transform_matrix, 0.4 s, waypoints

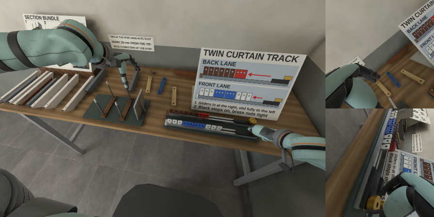R 455 -311 51, 50 -32 -80, 52 85 -1, 16, tips 13 19 105, 13 58 105, 5 38 53. L 469 203 262, 7 -22 -97, -99 8 -9, 81, tips 13 10 103, 18 -87 105, 4 -89 105. Base. Head 12 46. Camera 121 16 551, 61 14 -78, 20 -98 -2
right matrix: -0.692 0.520 0.501 0.455 0.411 0.854 -0.318 -0.311 -0.594 -0.014 -0.805 0.051; gripper: 0.016; thumb: 0.013 0.019 0.105; index: 0.013 0.058 0.105; middle: 0.005 0.038 0.053
left matrix: -0.099 -0.993 0.068 0.469 -0.972 0.082 -0.220 0.203 0.212 -0.088 -0.973 0.262; gripper: 0.081; thumb: 0.013 0.010 0.103; index: 0.018 -0.087 0.105; middle: 0.004 -0.089 0.105
base: 0.000 0.000 0.000
head: 0.201 0.800

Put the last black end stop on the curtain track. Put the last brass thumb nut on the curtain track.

right matrix: -0.691 0.520 0.502 0.456 0.411 0.854 -0.318 -0.311 -0.594 -0.014 -0.804 0.051; gripper: 0.025; thumb: 0.013 0.013 0.105; index: 0.013 0.065 0.105; middle: 0.005 0.037 0.056
left matrix: -0.099 -0.993 0.068 0.469 -0.972 0.082 -0.220 0.203 0.213 -0.088 -0.973 0.262; thumb: 0.013 0.010 0.104; index: 0.018 -0.089 0.105; middle: 0.004 -0.090 0.105
base: 0.000 0.001 0.000
head: 0.204 0.799
